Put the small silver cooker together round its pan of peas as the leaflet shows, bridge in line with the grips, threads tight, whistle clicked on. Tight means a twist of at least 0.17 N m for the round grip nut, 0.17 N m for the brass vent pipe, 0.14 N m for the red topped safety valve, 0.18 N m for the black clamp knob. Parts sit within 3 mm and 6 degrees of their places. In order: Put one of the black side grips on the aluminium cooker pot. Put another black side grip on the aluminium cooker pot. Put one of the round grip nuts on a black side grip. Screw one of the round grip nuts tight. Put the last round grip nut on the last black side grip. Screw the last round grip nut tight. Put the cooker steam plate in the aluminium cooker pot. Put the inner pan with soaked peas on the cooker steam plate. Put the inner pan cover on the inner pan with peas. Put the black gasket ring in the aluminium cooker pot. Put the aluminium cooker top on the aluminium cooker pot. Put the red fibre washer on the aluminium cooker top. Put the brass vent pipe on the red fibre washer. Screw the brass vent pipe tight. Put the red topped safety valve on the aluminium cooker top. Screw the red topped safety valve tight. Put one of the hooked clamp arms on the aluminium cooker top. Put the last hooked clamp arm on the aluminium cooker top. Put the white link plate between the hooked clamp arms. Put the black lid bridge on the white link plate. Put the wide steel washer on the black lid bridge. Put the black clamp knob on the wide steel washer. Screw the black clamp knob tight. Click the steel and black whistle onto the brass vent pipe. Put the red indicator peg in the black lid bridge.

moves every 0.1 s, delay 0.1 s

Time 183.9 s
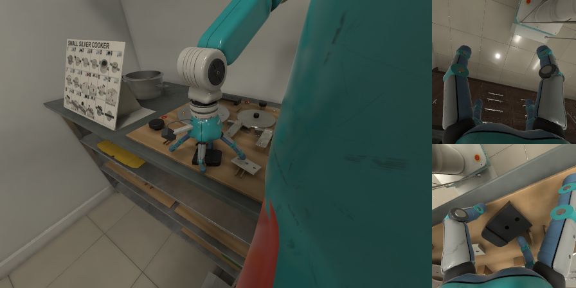C538 R499570320499600499516501599078t500454623i598500606m500545623r405500609e543475360 L419534190500600499587501550126t500573623i573500623m500427623r427500623e411467120 E440538

Rt500508504m500494502
Rt500514501m500488499
Rt500515500m500488499
Rt500518498m500487498
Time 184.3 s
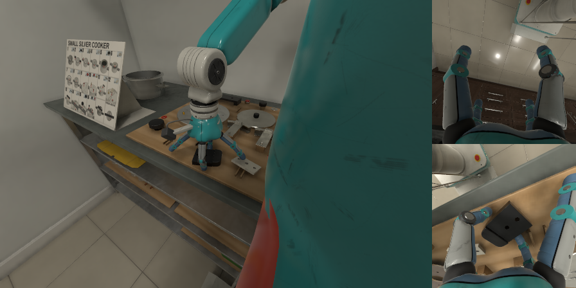C538 R499570320499600499516501599056t500467625i598500606m500536624r405500609e543475360 L419534190500600499587501550126t500573623i573500623m500427623r427500623e411467120 E440538

Rt500516497m500488498
Rt500516497m500487497
Rt500517496
Rt500517496
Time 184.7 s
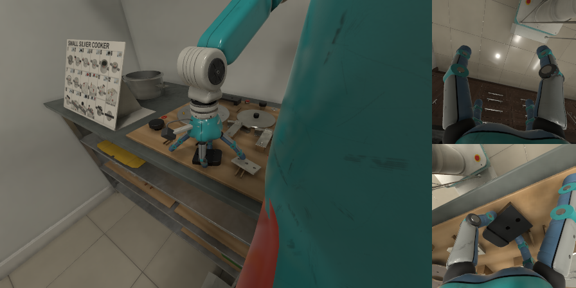C538 R497569323499600499516501599049t500474626i598500606m500537624r405500609e541474363 L418533193500600499586501550126t500573623i573500623m500427623r427500623e410466122 E440538

Rt500517495m500484496
R501500501m500482496
Rt500515495
hold
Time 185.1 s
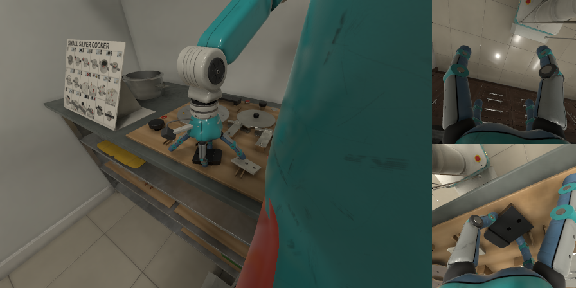C538 R497569323499600499516502599049t500477626i598500606m500539624r405500609e541474363 L418533193500600499586501550126t500573623i573500623m500427623r427500623e410466122 E440538

R501497501
R500494501
R500489500
R501485499
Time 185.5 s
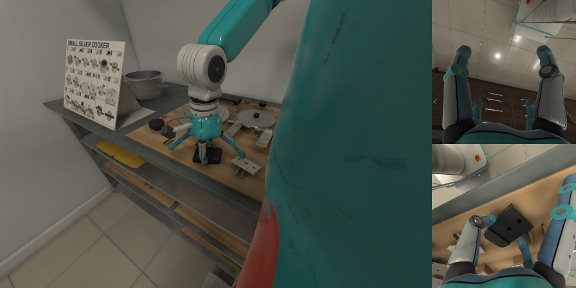C538 R499569321499600499516501599049t500478627i598500606m500539624r405500609e544475360 L419534190500600499587501550126t500573623i573500623m500427623r427500623e411467119 E440538

R501480499
R500476500
R500478500
R500483499
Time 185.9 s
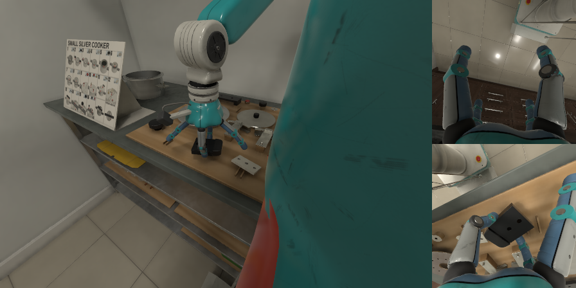C538 R499560321499600499516501599049t500478627i598500606m500539625r405500609e546470360 L419534190500600499587501550126t500573623i573500623m500427623r427500623e411467119 E440538

R501491499
R501496500
hold
hold
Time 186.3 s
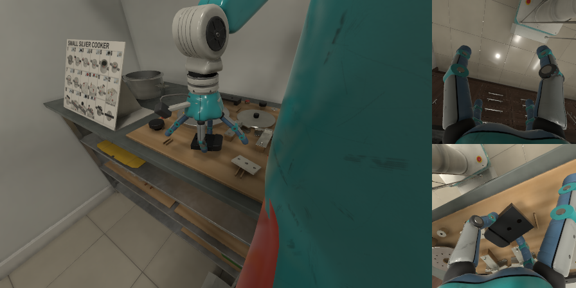C538 R499557321499600499516501599049t500478627i598500606m500539625r405500609e547468360 L419534190500600499587501550126t500573623i573500623m500427623r427500623e411467120 E440538

R503490504
R505481510500501500500
R507473517500502500500
R509469523500502500500
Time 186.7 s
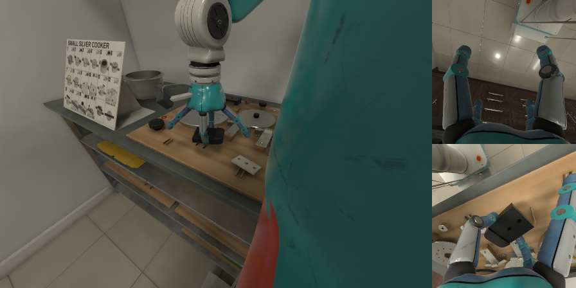C538 R500553323499600499517501598049t500478627i598500606m500539625r405500609e551465360 L419534190500600499587501550126t500573623i573500623m500427623r427500623e411467119 E440538

R514470529500503500500
R519474532500504500500
R521479533501505500500
R522484534501505500500
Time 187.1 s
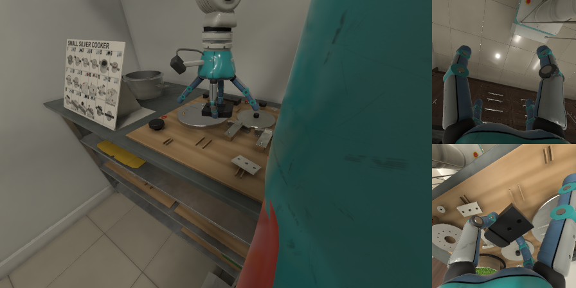C538 R507541336499600499522501597049t500478627i598500606m500539625r405500609e567455356 L419534190500600499587501550126t500573623i573500623m500427623r427500623e411467120 E440538

R522486535500505499500
R523486535500506499500
R523487535500506500500
R523488536500505500500
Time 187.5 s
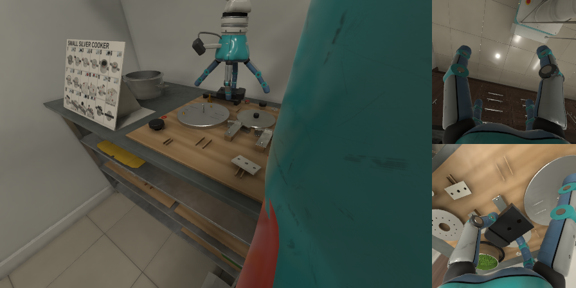C538 R517535352499600499531501595049t500478627i598500606m500539625r405500609e580451349 L419534190500600499587501550126t500573623i573500623m500427623r427500623e411467119 E440538

R524490536500505500500
R526492536501505500500
R528494534501505500500
R529495533500506500500
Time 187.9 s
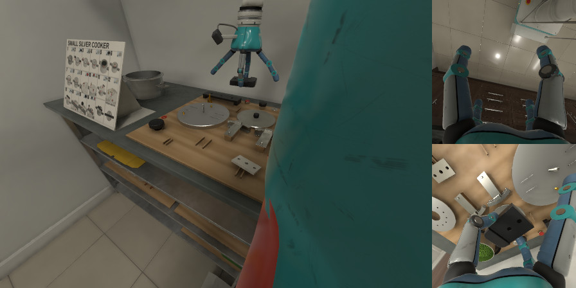C538 R528532367499600500538501593049t500478627i598500606m500539625r405500609e588448344 L419534190500600499587501550126t500573623i573500623m500427623r427500623e411467120 E440538

R529496532500506500500e509501494
R527497529500505499500
R521498523501504500500
R516499516501503500500
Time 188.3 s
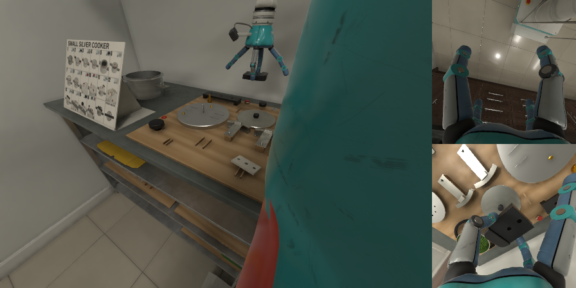C538 R539531380499600499545501589049t500478627i598500606m500539625r405500609e592448341 L419534190499600499587501550126t500573623i573500623m500427623r427500623e411467120 E440538

R509498509
hold
hold
hold
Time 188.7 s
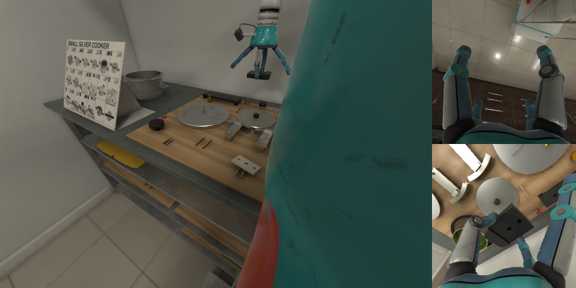C538 R543531384499600500547500589049t500478627i598500606m500539625r405500609e593448341 L419534190500600499587501550126t500573623i573500623m500427623r427500623e411467120 E440538

hold
hold
R499498500
hold
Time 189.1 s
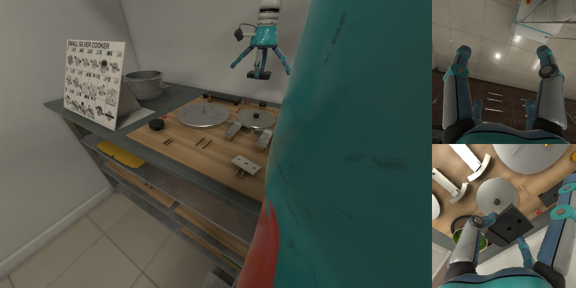C538 R542531384499600500547500589049t500478627i598500606m500539625r405500609e593448341 L419534190500600499587501550126t500573623i573500623m500427623r427500623e411467120 E440538

hold
hold
R501499499499500500500 B502500500
B508500500
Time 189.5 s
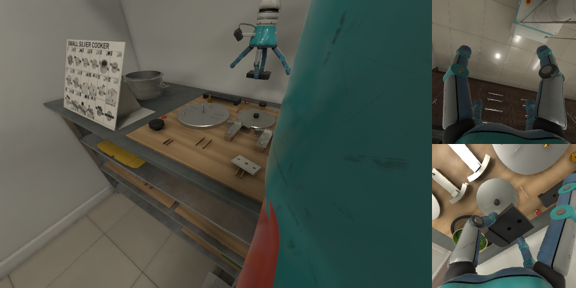C538 R542531384499600500547500589049t500478627i598500606m500539625r405500609e592448341 L419534190499600499587501550126t500573623i573500623m500427623r427500623e411467120 E440538

B516500501
B525500501
R498498501 B534500501
B541500501
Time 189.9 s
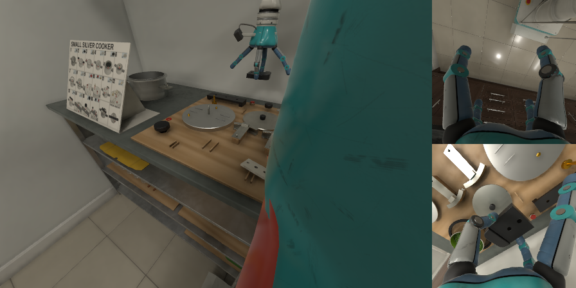C538 R537527386499600499547501588049t500478627i598500606m500539625r405500609e588443343 L413529193499600499587501550126t500573623i573500623m500427623r427500623e407462121 E440538

B548500501
B555500502
B560500502
B564500501
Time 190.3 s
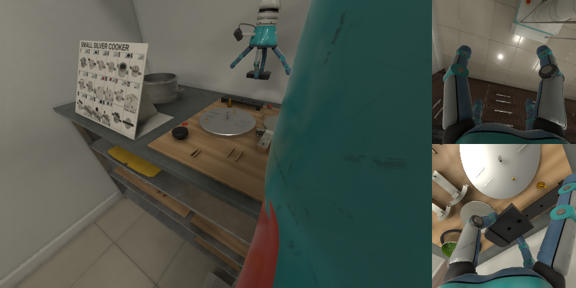C539 R535528388499600499547501589049t500478627i598500606m500539625r405500609e588445344 L412531195499600499587501550126t500573623i573500623m500427623r427500623e406464123 E440538

L500499500 B567500501
B569500502
B570500502
B570500501
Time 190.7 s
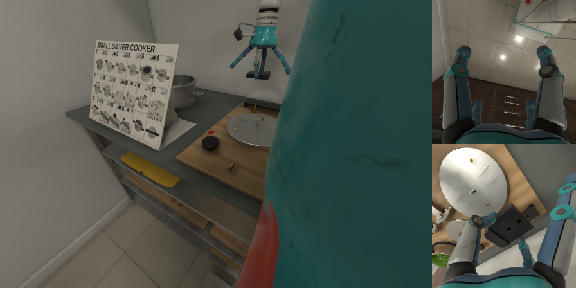C537 R532526391499600499546501589049t500478627i598500606m500539625r406500609e586443346 L410529196500600499586501550126t500573623i573500623m500427623r427500623e405462124 E440538

B568500501
B565501501
B561501500
B556501498
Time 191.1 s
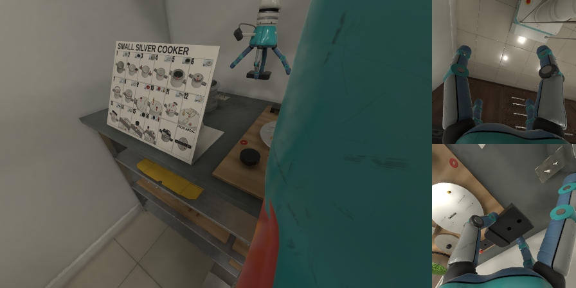C538 R532526389499600499546501589049t500478627i598500606m500539625r406500609e586443345 L411529194500600499586501551126t500573623i573500623m500427623r427500623e406462122 E440538

B550500497
B543500498
B536500498
B528500498
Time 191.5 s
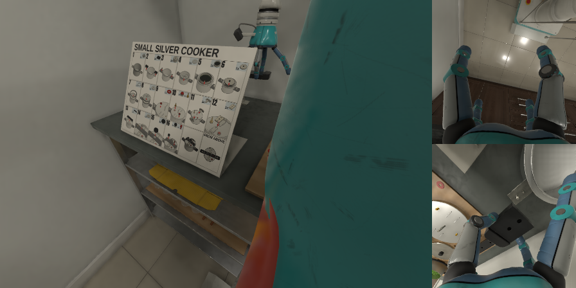C537 R537529388499600499546501589049t500478627i598500606m500539625r406500609e589446344 L414532194500600499587501550126t500573623i573500623m500427623r427500623e409465123 E440538

R502498499 B518500498
B509500498
hold
hold
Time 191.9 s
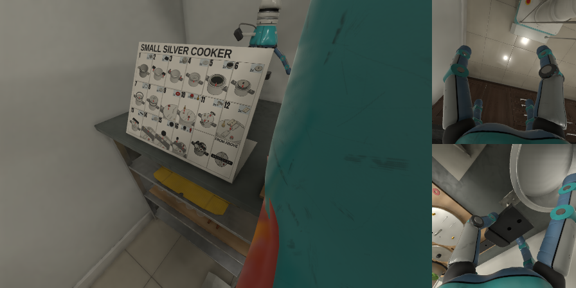C538 R536528386499600499546501589049t500478627i598500606m500539625r406500609e587444343 L414530192500600499587501550126t500573623i573500623m500427623r427500623e406463121 E440538

hold
hold
hold
hold
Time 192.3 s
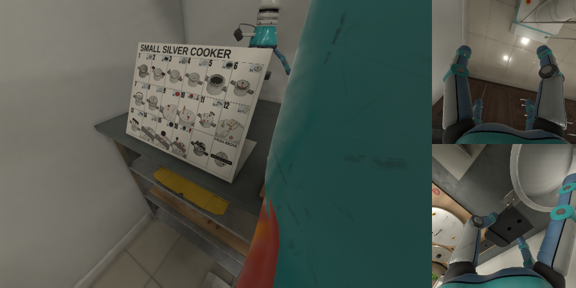C538 R536528386499600499546501589049t500478627i598500606m500539625r406500609e586444343 L413530192500600499587501550126t500573623i573500623m500427623r427500623e406463121 E440538

hold
hold
R500500500 L500499500
R500503500
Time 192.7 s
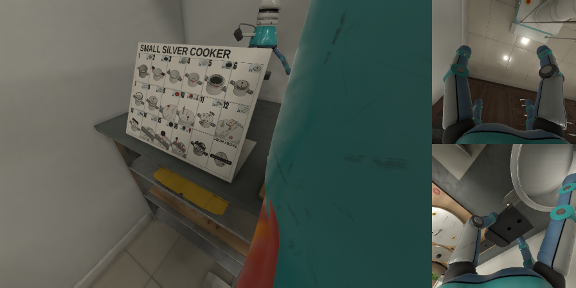C538 R536528386499600499546501589049t500478627i598500606m500539625r406500609e586444343 L413530192500600499587501550126t500573623i573500623m500427623r427500623e405463121 E440538

R499507500500501500500
R497512500500502500500
R496516500500503500500
R498517500501503500500
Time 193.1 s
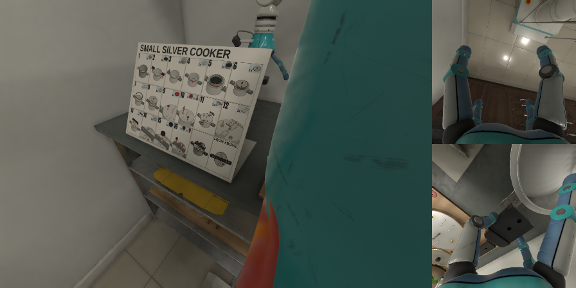C538 R535533386499600499548501588049t500478627i598500606m500539625r406500609e585445345 L413530192500600499587501550126t500573623i573500623m500427623r427500623e405463121 E440538

R499518500501502500500
R500518500500501501500
R500517500
R500513500
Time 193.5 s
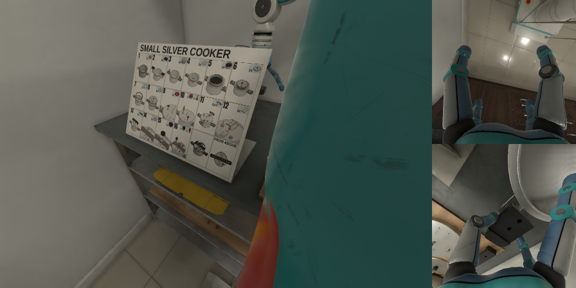C538 R535541386499600499550501586049t500478627i598500606m500539625r406500609e581446348 L413530192500600499587501550126t500573623i573500623m500427623r427500623e405463121 E440538

R500509500
hold
hold
R500498499
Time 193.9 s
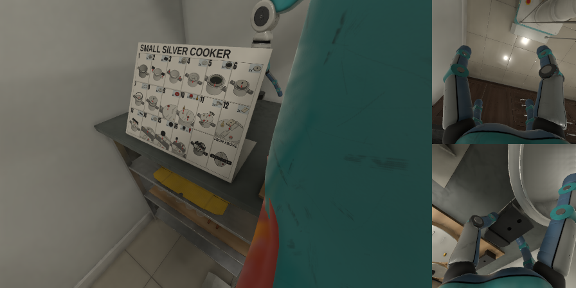C538 R535545386499600500550501586049t500478627i598500606m500539625r406500609e579448349 L413530192500600499587501550126t500573623i573500623m500427623r427500623e405463121 E440538

hold
hold
R499499500
R498499499
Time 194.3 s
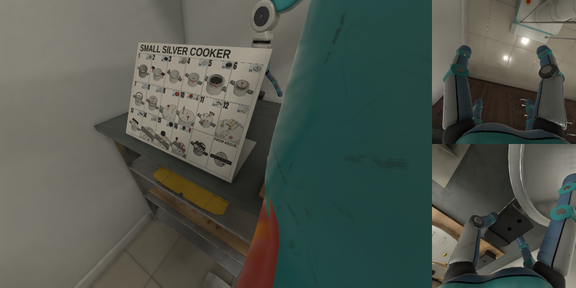C538 R534545386499600500550501586049t500478627i598500606m500539625r406500609e579447349 L413530192500600499587501550126t500573623i573500623m500427623r427500623e405463121 E440538

R498500499
R499500499
R501500499
R501500499
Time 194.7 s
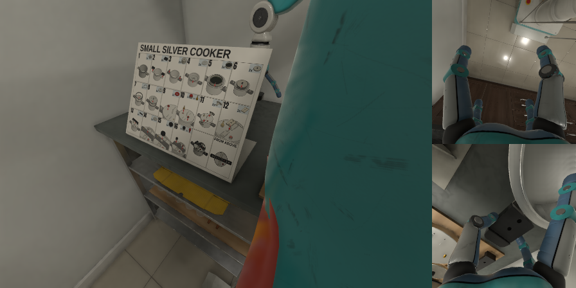C538 R534546386499600500550501586049t500478627i598500606m500539625r406500609e578448350 L413530192500600499587501550126t500573623i573500623m500427623r427500623e405463121 E440538

R500500500
R500501500
R501501500
R500499500
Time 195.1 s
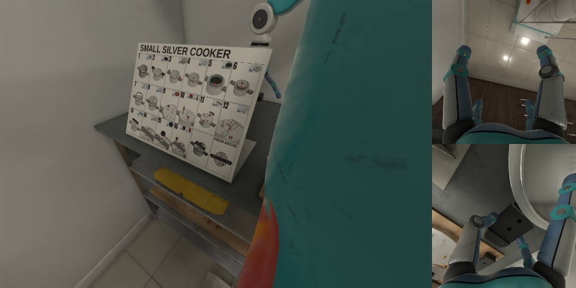C538 R533546386498600500550501586049t500478627i598500606m500540624r406500609e578448350 L413530192500600499587501550126t500573623i573500623m500427623r427500623e405463121 E440538

hold
R500499500
hold
hold
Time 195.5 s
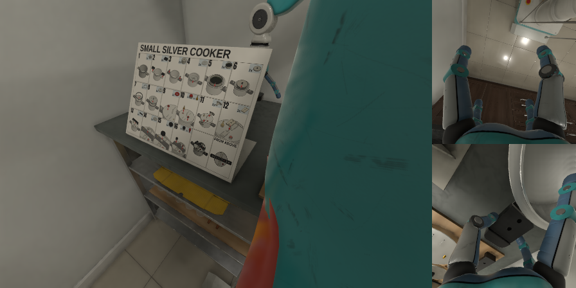C538 R533546386499600500550501586049t500478627i598500606m500540625r406500609e578448350 L413530192500600499587501550126t500573623i573500623m500427623r427500623e405463121 E440538

hold
R502498500
R503497500
hold
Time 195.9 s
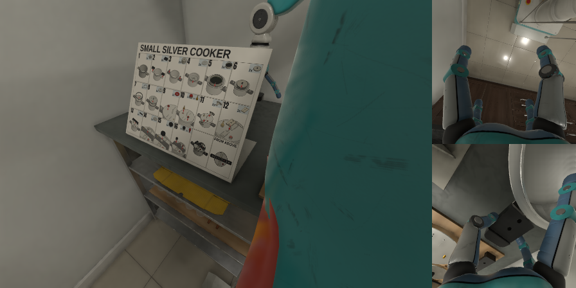C538 R534546386499600500550501586049t500478627i598500606m500540625r406500609e578448350 L413530192500600499587501550126t500573623i573500623m500427623r427500623e405463121 E440538

hold
hold
hold
hold
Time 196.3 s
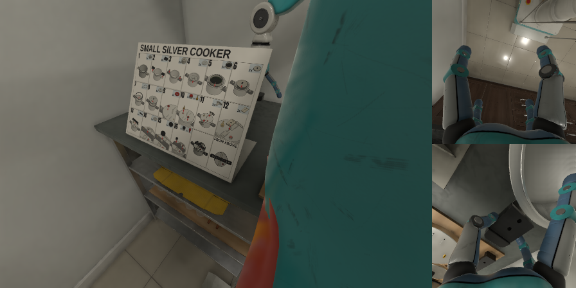C538 R534546386499600500550501586049t500478627i598500606m500540625r406500609e579448350 L413530192500600499587501550126t500573623i573500623m500427623r427500623e405463121 E440538

R500499500
R500500500
hold
R501500500
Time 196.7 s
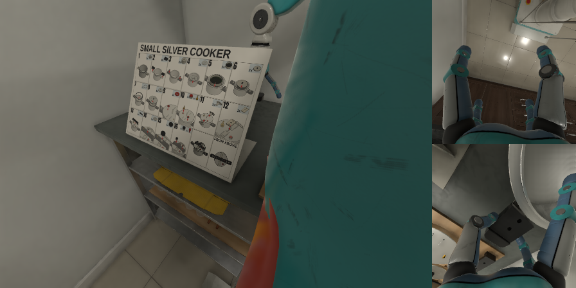C538 R534547386499600500550501586049t500478627i598500606m500540625r406500609e578448350 L413530192500600499587501550126t500573623i573500623m500427623r427500623e405463121 E440538

R501501500
hold
R500500500
R500501500
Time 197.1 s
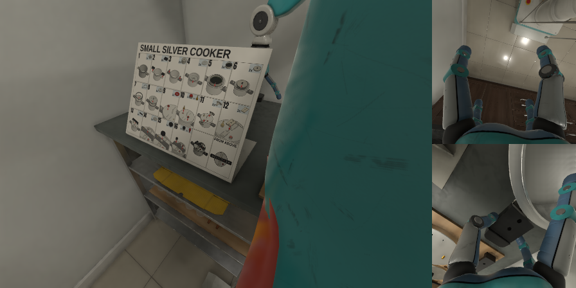C538 R534547386499600500550501586049t500478627i598500606m500540625r406500609e578448350 L413530192500600499587501550126t500573623i573500623m500427623r427500623e405463121 E440538

R501502500
R501502500
R500502500
R500502500
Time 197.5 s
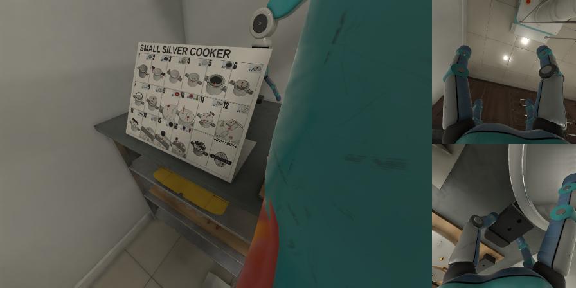C538 R534549386499600500550501586049t500478627i598500606m500540625r406500609e577449351 L413530192500600499587501550126t500573623i573500623m500427623r427500623e405463121 E440538

R501502500
R501501500
R501501499
R501502499
